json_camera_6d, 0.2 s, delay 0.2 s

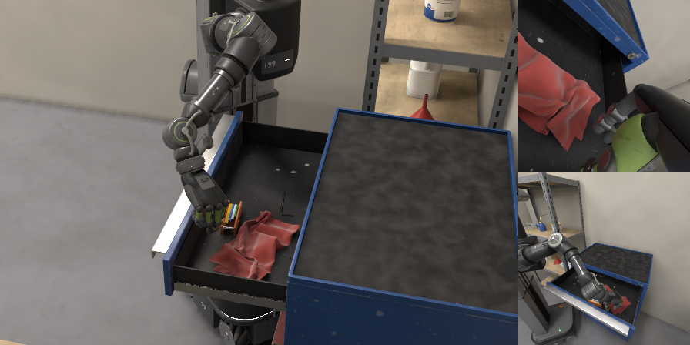R -107 116 1626, -11 87 47, 70 41 -59, 32, tips 14 11 114, 25 60 112, 6 60 114, -12 41 95, -23 36 70. Camera 1976, 2 -81 -58
{"arm": {"position": [-0.107, 0.116, 1.626], "rotation": [0.709, -0.262, 0.655, 0.696, 0.410, -0.590], "gripper": 0.032, "thumb": [0.014, 0.011, 0.114], "index": [0.025, 0.060, 0.112], "middle": [0.006, 0.060, 0.114], "ring": [-0.012, 0.041, 0.095], "little": [-0.023, 0.036, 0.070]}}

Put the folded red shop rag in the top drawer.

{"arm": {"position": [-0.087, 0.156, 1.633], "rotation": [0.638, -0.329, 0.696, 0.763, 0.394, -0.512], "gripper": 0.032, "thumb": [0.014, 0.011, 0.114], "index": [0.025, 0.059, 0.112], "middle": [0.006, 0.059, 0.114], "ring": [-0.013, 0.040, 0.095], "little": [-0.023, 0.036, 0.069]}}
